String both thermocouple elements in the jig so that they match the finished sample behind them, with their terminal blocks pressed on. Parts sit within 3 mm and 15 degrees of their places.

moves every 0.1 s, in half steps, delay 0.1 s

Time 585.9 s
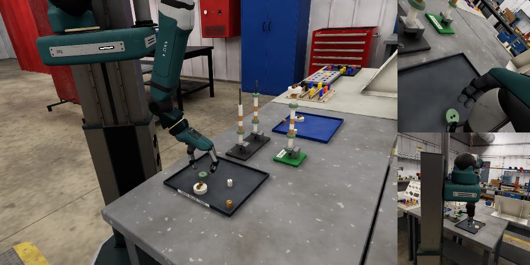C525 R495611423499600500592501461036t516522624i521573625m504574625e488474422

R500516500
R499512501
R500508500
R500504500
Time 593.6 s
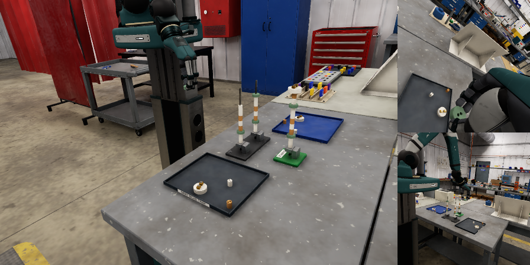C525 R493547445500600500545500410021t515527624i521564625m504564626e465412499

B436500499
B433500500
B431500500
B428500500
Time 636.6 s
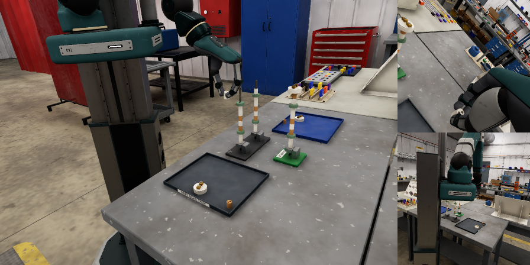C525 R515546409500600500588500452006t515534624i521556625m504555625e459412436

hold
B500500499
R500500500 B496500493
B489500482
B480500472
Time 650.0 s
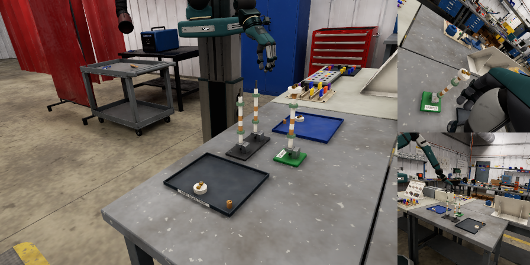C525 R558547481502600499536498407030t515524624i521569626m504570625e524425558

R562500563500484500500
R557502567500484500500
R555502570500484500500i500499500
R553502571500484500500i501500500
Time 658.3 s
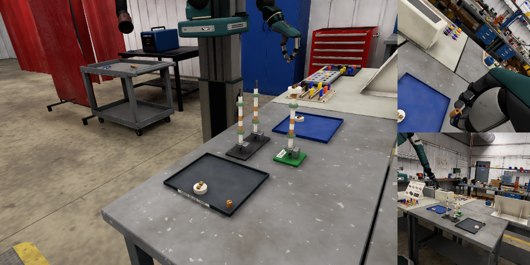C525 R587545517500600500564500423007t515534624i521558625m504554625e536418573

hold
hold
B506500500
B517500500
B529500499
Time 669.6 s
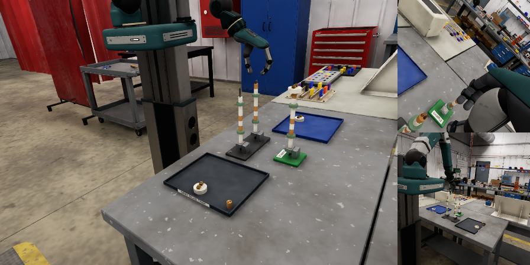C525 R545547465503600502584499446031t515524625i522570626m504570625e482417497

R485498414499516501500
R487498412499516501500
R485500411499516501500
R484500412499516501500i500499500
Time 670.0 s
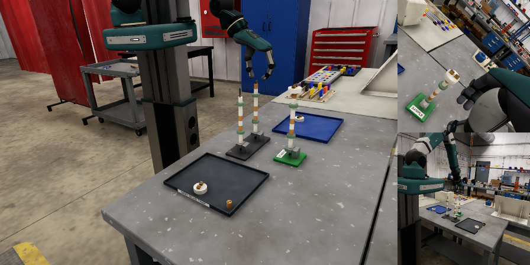C525 R543547447502600502578500437031t515524625i522570626m504570625e480420489

R480500414499516499500
R475498415497514500500
R468498416499514501500
R460500419499516501500
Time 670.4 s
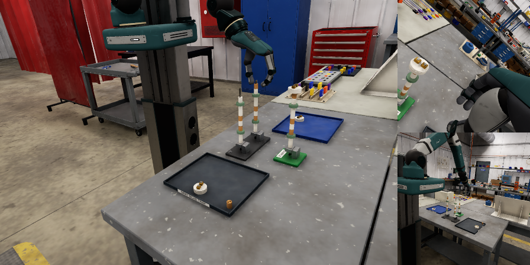C525 R538547429502600501570500429030t515524625i521569626m504570625e477423482

R455500423500516500500
R454500425499516501500
R453500423499514501500
R453500423499514501500
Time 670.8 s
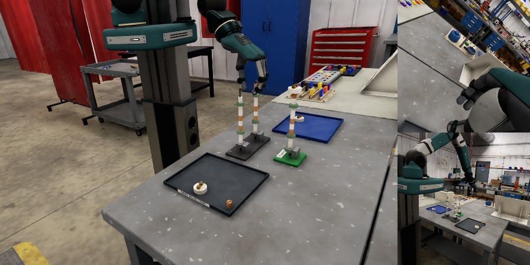C525 R529547412501600501561500421030t515524625i521569626m504570625e473425475

R454500425499514499500
R455500426500514500500
R455500426499514501500
R454504427499512501500
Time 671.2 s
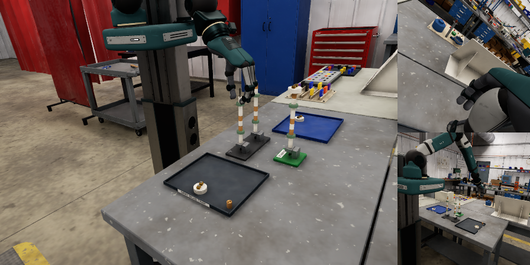C525 R520547396501600501552500415030t515524625i521569626m504570625e469429468

R460524439499510501500
R468548453500508500500t500501500m500499500
R482568473
R494580489
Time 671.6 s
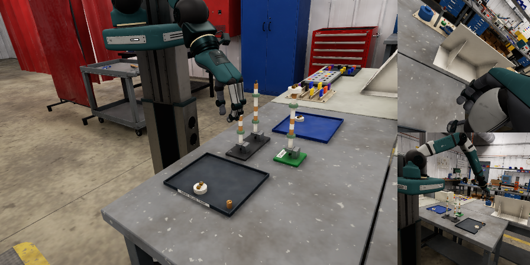C525 R513556386500600501547501412029t515524625i521569626m504569625e468438461

R500584497
R499584501
R499584501497498500500
R499586501i500499500
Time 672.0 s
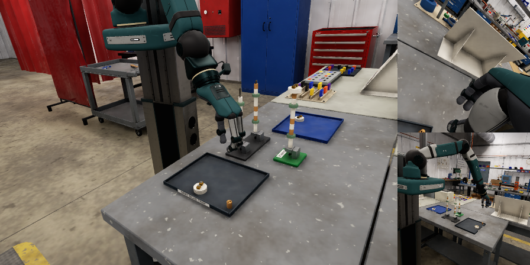C525 R513575386500600500548500412029t515525625i521569626m504569625e471451455

R499586501
R499584501
R499574499500500500500
R500562500
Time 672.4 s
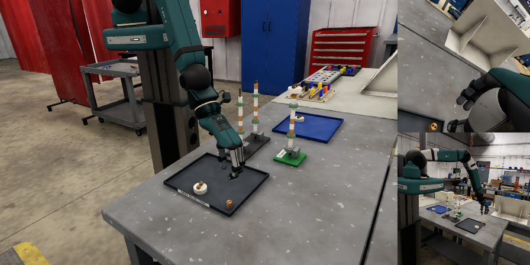C525 R513593386500600500548500412029t515525625i521568626m504569625e473466452

R500544500
R499530501
R499514501
hold
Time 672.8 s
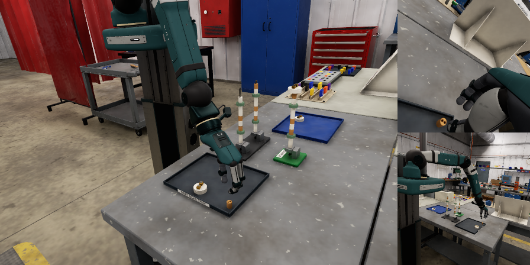C525 R513600386500600500548500412029t515525625i521568626m504569625e473473451

hold
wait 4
R500500497
hold
hold
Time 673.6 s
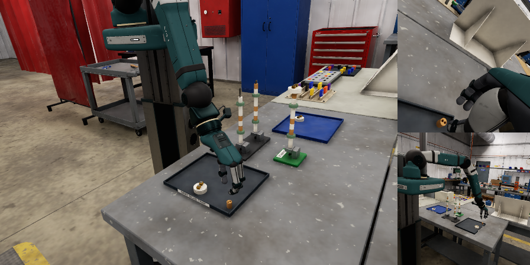C525 R513600385500600500548500412029t515525625i521568626m504569625e473473451

hold
R499504501t500501500
R499508501m500499500
R499514501
R499518501t500501500i500499500m500499500
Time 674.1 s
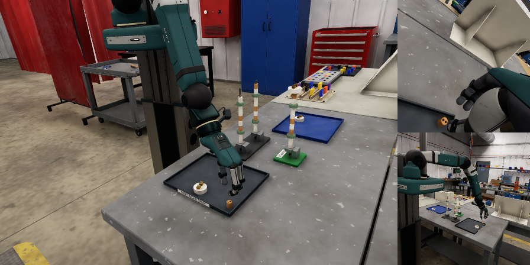C525 R513602386500600500548500412027t515525625i521568626m504568625e473475451

R497520500m500499500
R499522499t500502499m501500500
R499522499i500499500m500499500
R499522501t500502500i500499500m499500500
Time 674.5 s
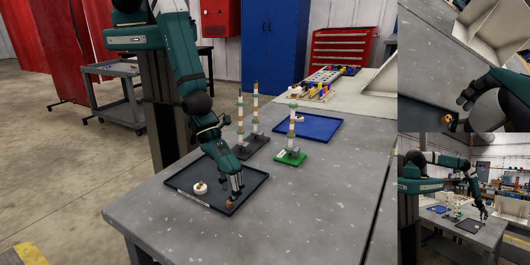C525 R513607386500600500548500412025t515527624i521567626m505567625e473479450

R499522501i500499500m500499500
R499524501t500499500i500498500
R499520499t500501500i500499500m500498500
R499518499t500501500m500499500
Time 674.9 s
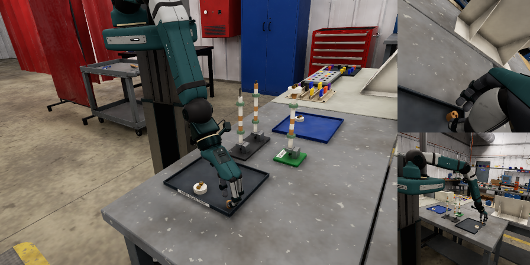C525 R512611386500600500548500412023t515528624i521565626m504566625e473484450

R500512500t500501500
R500508500
hold
hold
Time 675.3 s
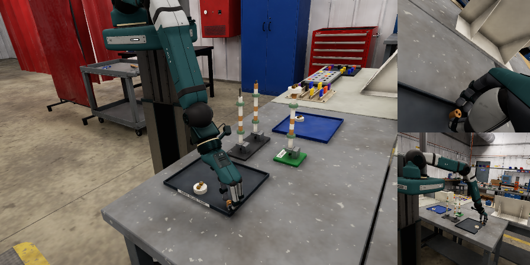C525 R513613385500600500548500412021t515529624i521564625m504566625e473486451

Ri499500500
Rt500504499i500497499m500499500
R499502501t500509498i500494499m500497499
Rt501513497i500492498m500496499
Rt501510497i499493498
Ri499494498m500497499
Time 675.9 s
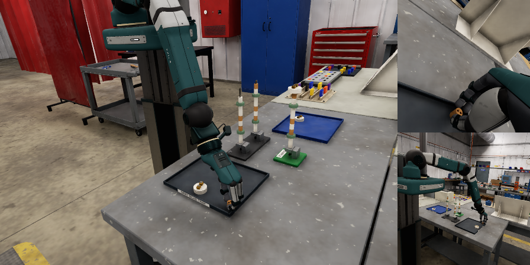C525 R513613386500600500548500412009t515537623i521560625m504562624e473486451

Rt501504499i500495499
Rt500500501i500498500m500500501
R500500500t500497501i501500500m500502501
hold
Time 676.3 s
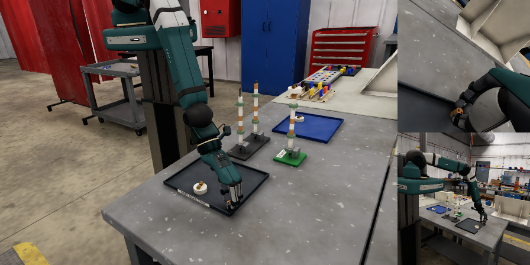C525 R513613385500600500548500412010t515536623i521560625m504561624e473486451

Rt500501500i500499500m500499500
Rm500499500
hold
Ri500499500
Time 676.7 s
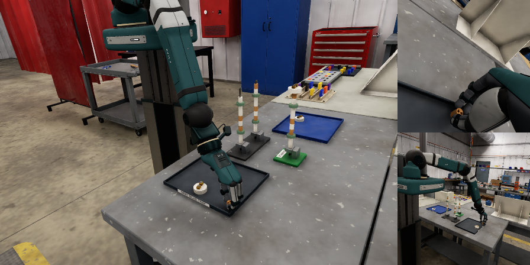C525 R513613386500600500548500412010t515535624i521560625m504561625e473486451

Ri500498500
hold
Rm500499500
Rt500502499
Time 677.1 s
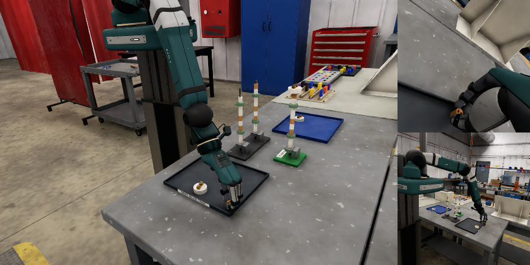C525 R513613386500600500548500412010t515535624i521559625m504561625e473486451

hold
hold
Rt501502500
hold
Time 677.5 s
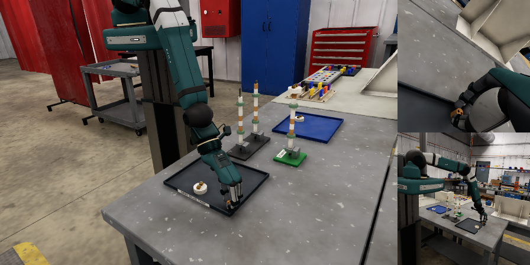C525 R513613386500600500548500412009t515535623i521559625m504560625e473486451

hold
Ri500498499
hold
hold
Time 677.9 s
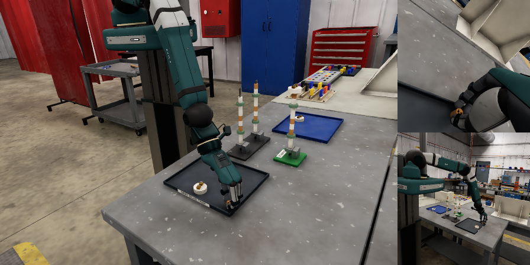C525 R513613386500600500548500412009t515535624i521559625m504560625e473486451

hold
R500498500
R500496500
hold
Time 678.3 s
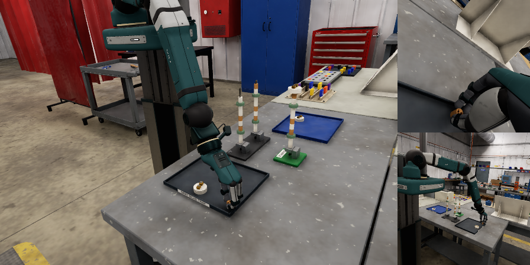C525 R513613385500600500548500412009t515535624i521559625m504560625e473486451

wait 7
R500498500
R500496500
R500494500
R499492501
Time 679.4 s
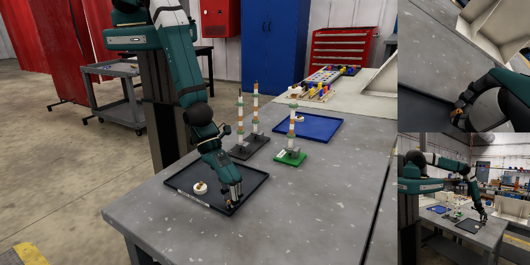C525 R513612385500600500548500412009t515535624i521559625m504560625e473485451

R499492501
R500492500
R500492500
R500492500
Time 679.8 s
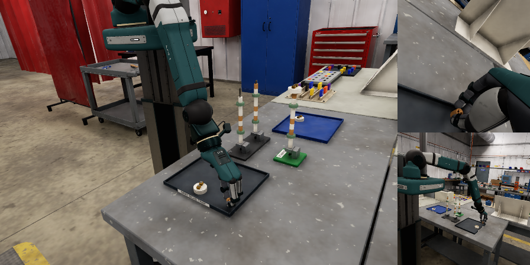C525 R513611386500600500548500412009t515535624i521559625m504560625e473483450

hold
R500498500
hold
hold
R499486501
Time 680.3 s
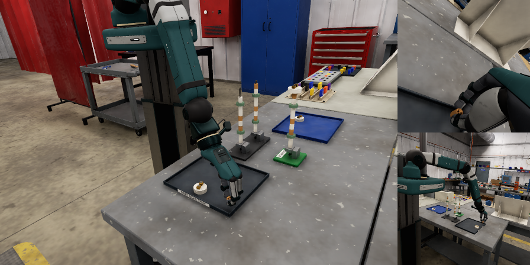C525 R513610385500600500548500412009t515535624i521559625m504560625e473483450

R499472501
R500460500
R500452500
R499442499
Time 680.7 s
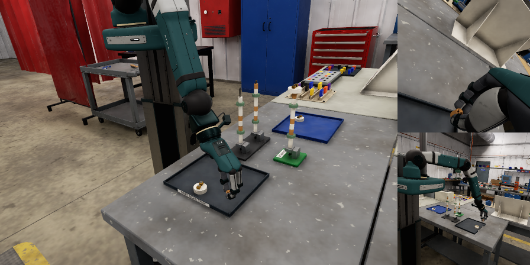C525 R513602386500600500548500412009t515535624i521559625m504560625e473475451

R500436500
R500434500
R499434501
R499436501
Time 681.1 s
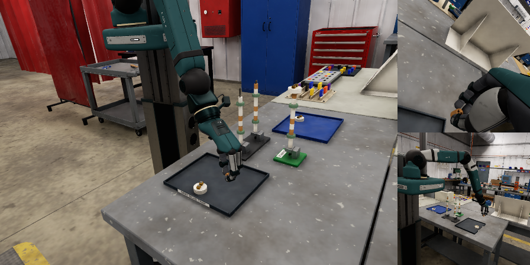C525 R513588386500600500548500412009t515535624i521559625m504560625e472462452

R500436500
R500436500
R500436500
R500436500
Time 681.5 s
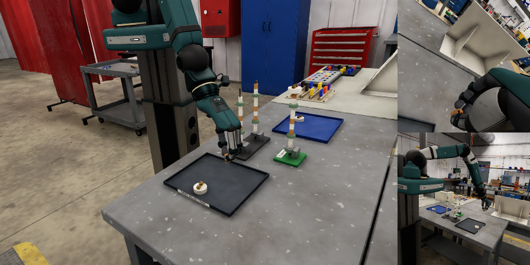C525 R513574386500600500548500412009t515535624i521559625m504560625e470450455

R501438499
R500438500t500502499
R500438500
R500436500
